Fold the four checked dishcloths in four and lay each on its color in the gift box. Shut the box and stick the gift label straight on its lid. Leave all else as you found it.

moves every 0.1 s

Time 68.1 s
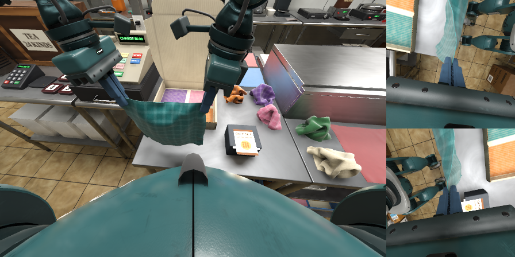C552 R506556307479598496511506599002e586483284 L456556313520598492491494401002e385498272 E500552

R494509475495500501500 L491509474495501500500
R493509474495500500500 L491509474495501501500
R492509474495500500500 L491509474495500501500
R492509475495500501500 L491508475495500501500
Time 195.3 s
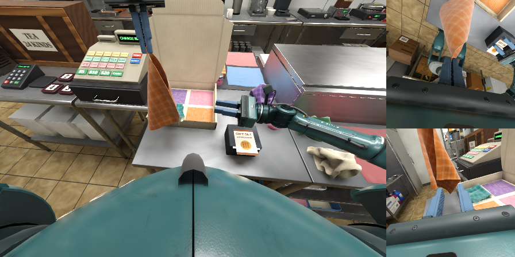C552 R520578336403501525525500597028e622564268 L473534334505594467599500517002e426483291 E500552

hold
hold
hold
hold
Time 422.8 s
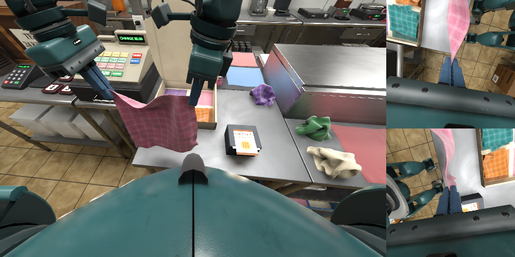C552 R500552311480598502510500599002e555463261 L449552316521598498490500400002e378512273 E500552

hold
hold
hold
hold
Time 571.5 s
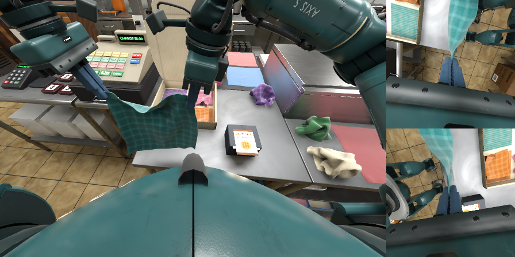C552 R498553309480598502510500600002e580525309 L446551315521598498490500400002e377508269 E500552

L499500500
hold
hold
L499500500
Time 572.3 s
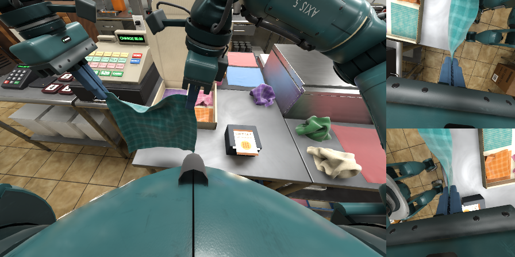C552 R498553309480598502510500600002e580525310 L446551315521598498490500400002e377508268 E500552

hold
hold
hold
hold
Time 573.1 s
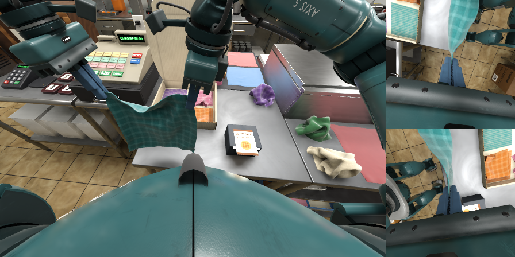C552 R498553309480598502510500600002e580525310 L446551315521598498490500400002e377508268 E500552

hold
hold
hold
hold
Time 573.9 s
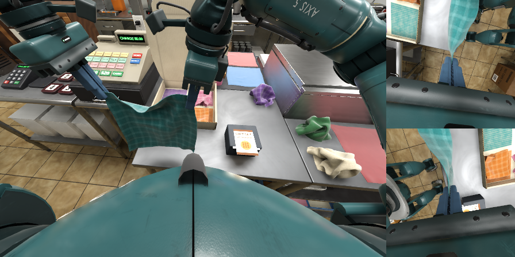C552 R498553309480598502510500600002e580525310 L446551315521598498490500400002e377508268 E500552

R501505490498500500500 L499504491498500500500
R502509481495500501500 L499509481495500500500e495503493
R502510476494500501500 L498511477494501500500
R501510476494500500500 L498511477494501501500
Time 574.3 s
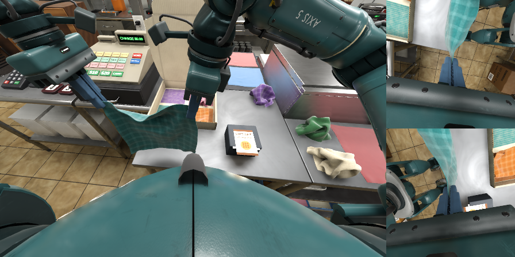C552 R498557303479598497510505599002e581528310 L445554308521598492490494401002e376509266 E500552

R501511477494500500500 L497512478494500501500
R501511477494500501500 L497512479494500500500
R501510477494500501500 L497511479494500500500
R501511478494500500500 L498511480494500501500
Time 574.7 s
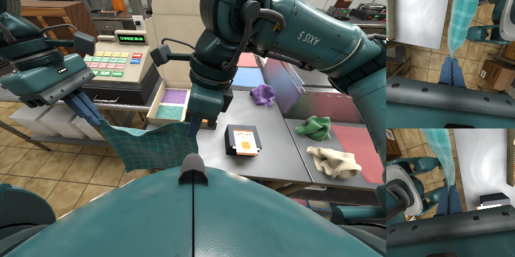C552 R499561293479597489510514599002e581531310 L444559299520597484490486401002e373513263 E500552

R501516485495500500500 L499515486495500501500
R500521492496500501500 L499520493497500500500
R500523497 L499522497497500500500e499504500
R499522499498500500500 L500521500
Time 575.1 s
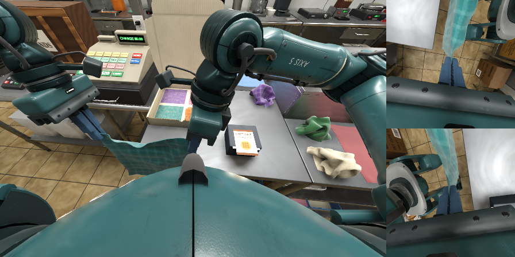C552 R499570288478596483510519598002e583537310 L444567295519596478491480402002e372516263 E500552

R500514507498500500500 L501514507498500500500
R501506515498500500500 L502506514498500500500
R502502519498500500500 L502502518498500500500
R502502518498500500500 L502502518
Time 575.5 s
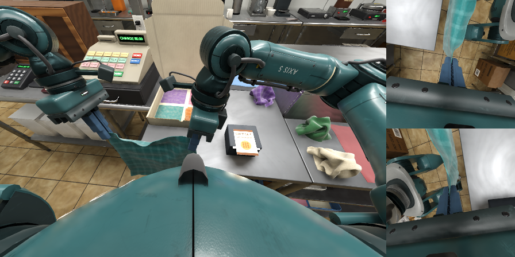C552 R499573293478596480510522597002e584541309 L444571300519595475491477403002e374515267 E500552

R502502518 L502502518499500500500
R502503518499500500500 L502502519498500501500
R503503518498500501500 L502502519
R503503517 L502503519499500500500
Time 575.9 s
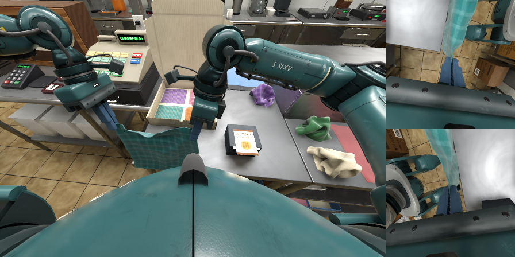C552 R500575301478595478510525596002e585542308 L445572308518595473491474404002e378513274 E500552

R502505518499500500500 L502505519
R501507520 L502508521e510497514
R501508522 L502509522e511498515
R502508524 L502509523e511499515
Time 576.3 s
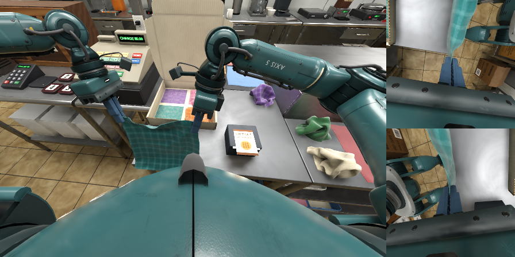C552 R501577310478595477510526596002e585544308 L446575317518594473491474404002e382513280 E500552

R502509524 L502509523
R502510522 L502510522
R503511520501500500500 L503511519501500500500
R503512518502500500500 L503512517502500500500
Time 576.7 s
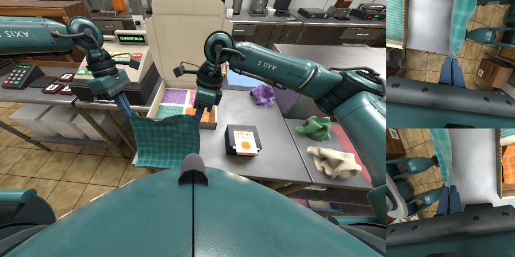C552 R502582319478595477510525596002e584545308 L447579326518594473490474404002e387514287 E500552

R502512516503500500500 L502512516502500500500
R502512515503500500500 L501512516502500500500
R501512515502500500500 L501512516503500500500
R501513515503500499500 L501513515503500500500
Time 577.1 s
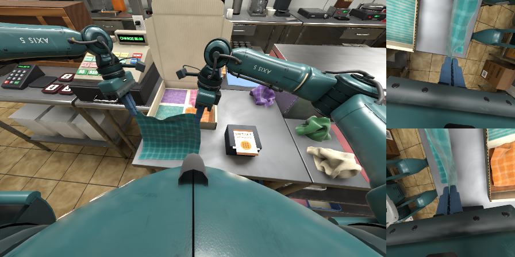C552 R503587326478596481510522597002e584547308 L448585333518595476490478403002e390516291 E500552

R501513516505500499500 L501513515505500499500
R502514517508500499500 L501514515508500499500
R502514517509500499500 L501514516510500499500e500503501
R502512516509500500500 L502513515509500499500e501501501
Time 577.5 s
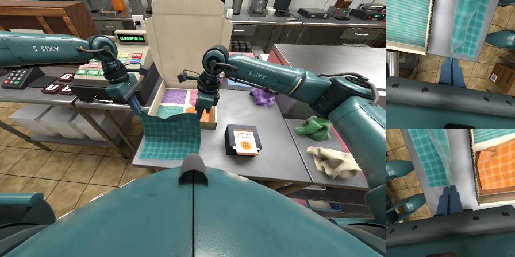C552 R504593333480597491510512599002e584549308 L448591340520597486490488401002e391518292 E500552

R501507510506500500500 L501507509
L500502503502500500500
hold
hold
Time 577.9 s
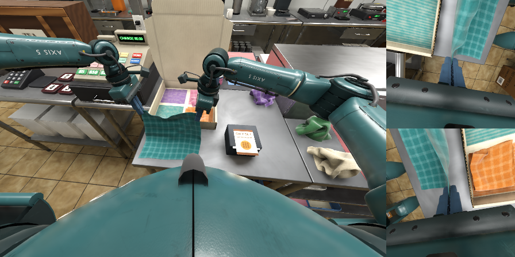C552 R504595336480598496510506599002e584549308 L449592343520598491490493401002e391518292 E500552

hold
hold
R500500500 L501500500
hold
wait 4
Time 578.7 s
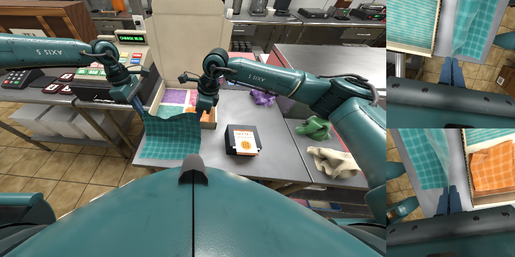C552 R504595336480598496510506599002e584549308 L449592343520598491490493401002e391518292 E500552

R501506500506500499500 L501506498506500499500
R501511499512500499500 L501512495512500499500
R502512498514500499500 L501514494514500499500
R502511497513500499500 L501514493514500499500e485508486
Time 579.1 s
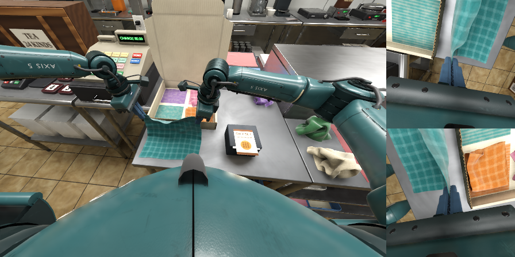C552 R505598336481598509510492599002e586550307 L449596341521598504490506401002e387519289 E500552

R501512491511500499500 L500513489511500499500e483514485
R499511485509500499500 L498511485509500499500e484512484
R498511483508500499500 L498511484508500499500
R498511482507500499500 L498512483507500499500
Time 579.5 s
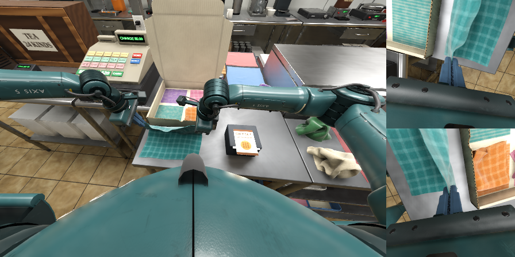C552 R504604329483595525510476597002e588552306 L449602334523595520490523403002e380523282 E500552

R499512482507500499500 L497511483507500499500e485516482
R499512483507500499500 L497510483508500499500
R498511485507500499500 L497512484508500499500
R498511486507500499500 L499513484507500499500
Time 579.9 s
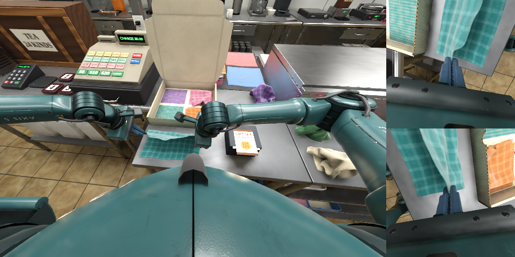C552 R504609322484592535509466594002e588556305 L448608327524592531491534406002e375530275 E500552

R498511486507500500500 L499513485506500499500e491516485
R498510486507500500500 L499512485507500499500e491517484
R499510486507500499500 L498512485507500500500
R499511486507500499500 L498513485507500500500
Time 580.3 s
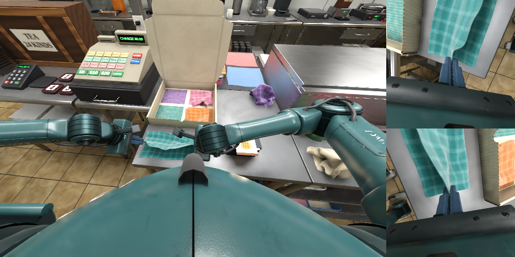C552 R503613317484589543509458590002e586560305 L447612321525589539491542410002e371536268 E500552

R499513487505500499500 L499515485505500499500
R498513488503500499500 L500516486503500499500e496514489
R498514488502500500500 L499516486502500500500
R498514489502500500500 L499515487502500500500
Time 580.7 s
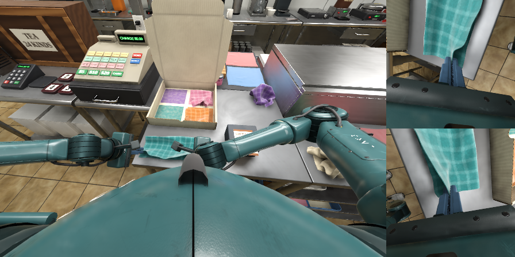C552 R502620310485586549509452587002e583565304 L447620314526586544491547412002e369541264 E500552

R499509493 L499508492
R500503498501500500500 L499503497
hold
hold
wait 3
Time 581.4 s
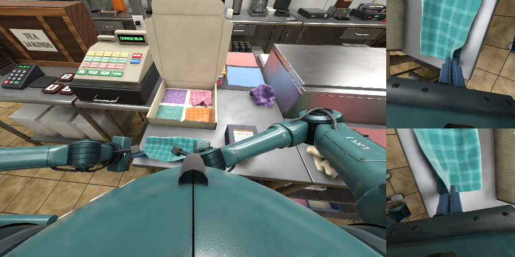C552 R502621309485585550509451587002e582567303 L446621313526586545492548413002e369542263 E500552

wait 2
R500501500500500500515 L500500500501500500515
R500501500500500500512 L500500500501500500512
L500500500500500500500
hold
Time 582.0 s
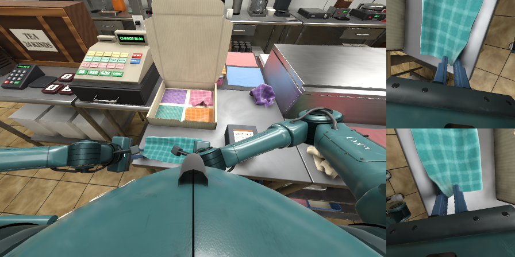C552 R502621309485585550509451587014e582567303 L446621313526585545492549413014e369543263 E500552

hold
hold
R506498499e505494501 L494499500
R512495499 L488497501e495500483
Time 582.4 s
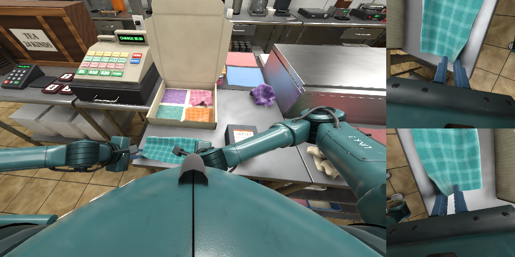C552 R504621309485586550509451587014e583566303 L445621313526585545491548413014e369542261 E500552

R513494499 L485496501
R512494499 L485497501
R512495499 L485497502
R512495500 L487497502
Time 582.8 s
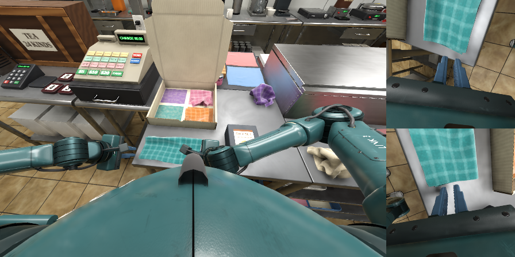C552 R509618308485586550509451587014e589563302 L438619314526585545492548413014e366541253 E500552

R507497500 L492498501
hold
hold
hold
R494498501498500500516 L498500500494497497506
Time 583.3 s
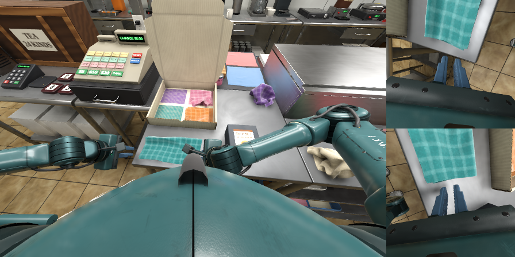C552 R510618308485586550509451587014e591563301 L437619314526585545492548413014e366541251 E500552

R487497502496500501500 L497501501488495493500
R484496502495500502500 L496501502487494491500
R485496501495500502500 L496500501487494491500
R486496501495500501500 L497499500486494491500
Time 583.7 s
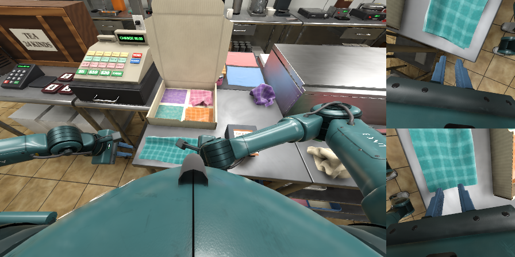C552 R504616309483588544510457590030e586562303 L435619314533589531504532405020e366540251 E500552

R486497501495499501500 L498499501486494491500
R486497502495499502500 L498500502486494491500
R486497502495500502500 L497500501487494491500
R485496502495500502500 L497499501487494491500
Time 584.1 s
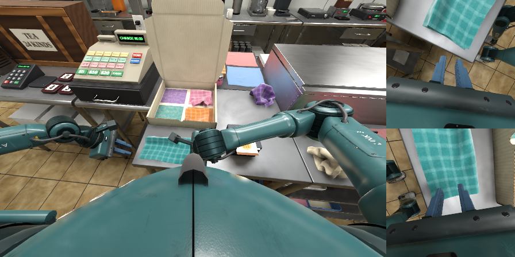C552 R498615310481591537510465593030e582562305 L434619315543589516516510402020e366540253 E500552

R485497501496500501500 L497499501486494491500
R485497501496500501500 L497499502486494491500
R485496501495499502500 L497499502487494491500
R485496501495499502500 L497498502487494491500
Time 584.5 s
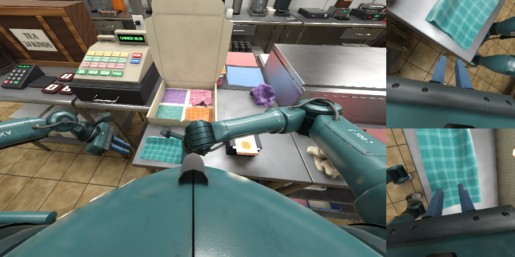C552 R492613310480593531510470595030e577562307 L433619315552585504524490403020e367540256 E500552

R485497502495500502500 L497498501486494491500
R485497502495500502500 L497499501486494491500
R486497502495500501505 L498499502487494491504
R486500502496500501500 L500500502487494491500
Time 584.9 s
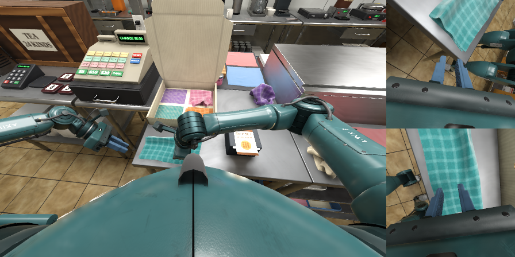C552 R485612311477595523511479597031e573562308 L432618316565575492530464411024e368541260 E500552

R486502503497500501500 L502502502487494491500
R486504503498500501497 L503504501487494491500e505503514
R487504503498500501500 L502504502487494492500
R488504503498499501500 L502503503487494492500
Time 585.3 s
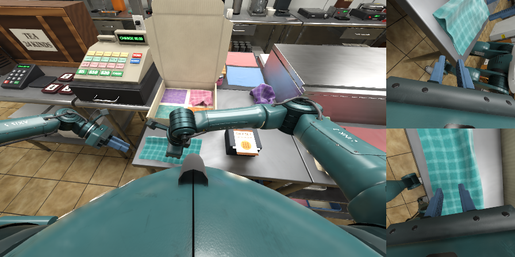C552 R479613313476595519511483598032e568563309 L432619317575564484531444423024e370543266 E500552

R488503504497499501500 L503503502487495491500
R486503503497500501500 L503502502487495491500
R486503503498500501500 L502502502487494491500
R486503503498500501500 L502502502487494492500
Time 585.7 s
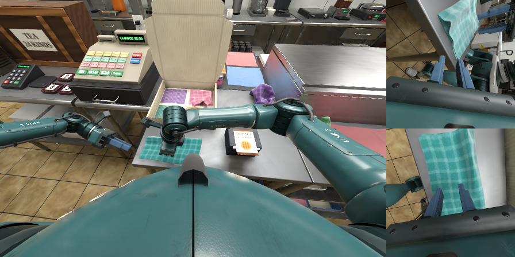C552 R473614314474595515510487599032e563564309 L434620318585549479528426439024e373547271 E500552

R487503503497500501500 L502503502487494492500
R487503503497500501500 L503503503487494491500
R487503504498500501500 L502503503487494491500
R487503504498500501500 L502503504487494492500
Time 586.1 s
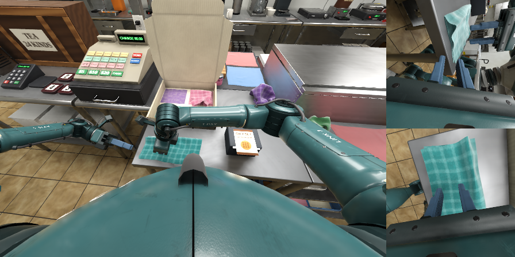C552 R468616316473596511511491599032e558565309 L435621319592533479522412458024e376553275 E500552

R487503503498500501500 L502502504487494492500
R486503503497500501500 L502502504487494491500
R487504503497500501500 L502503504487494491500
R487504503498500501500 L502503504487494491500
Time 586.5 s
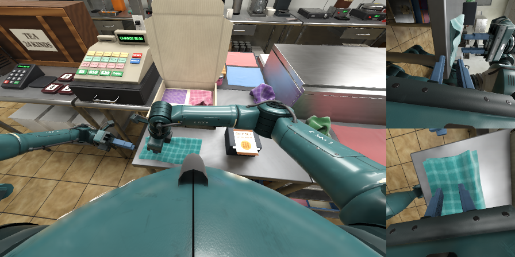C552 R462617317472596507511496599032e552566308 L435622321597517482513403478024e380559278 E500552

R487503504498500501500 L502502504487494491500
R486503504498499501500 L502502504487494492500
R487503503498500501500 L502503504488495492500
L501502502492497495500
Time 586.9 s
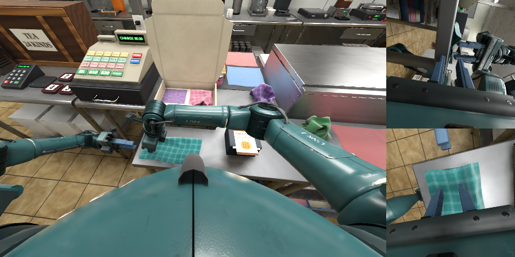C552 R457619319471596504510498599032e547567307 L436623322599504488503400496024e383566279 E500552

R498500500499500500500
hold
hold
R500503501 L501500500
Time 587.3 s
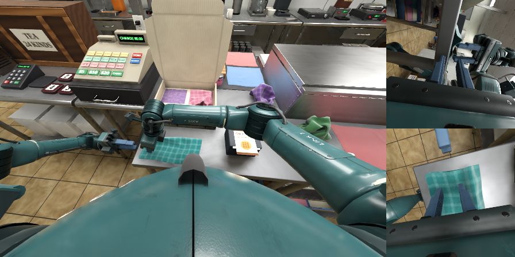C552 R455619319471596503510500599032e546567307 L436624322599500490500400501024e384566279 E500552

R500506501 L503500500
R500507500 L505500500
R501507500 L505500500
R501507500 L504500500
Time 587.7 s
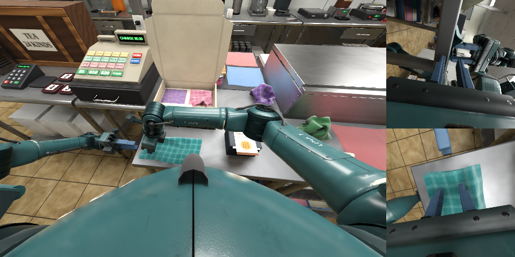C552 R455621319471596503510500599032e546568307 L438624322599500490500400501024e384566279 E500552

R501506500 L504500500
R500504500
hold
hold
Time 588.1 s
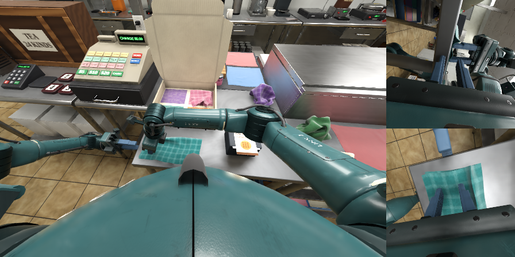C552 R455623319470595503510500599032e546568307 L439624322599500490500400501024e384566279 E500552

R497503500500500501500
R493503501
R491503501501500501500
R491503501501500501500
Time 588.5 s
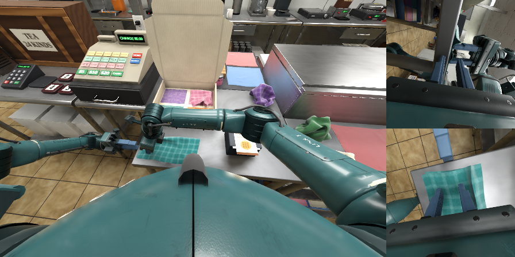C552 R453622319469595504510499599032e545568306 L439624322599500490500400501024e384566279 E500552

R491503501500500502500
R491503501500500502500
R491503501
R491503501501500501500
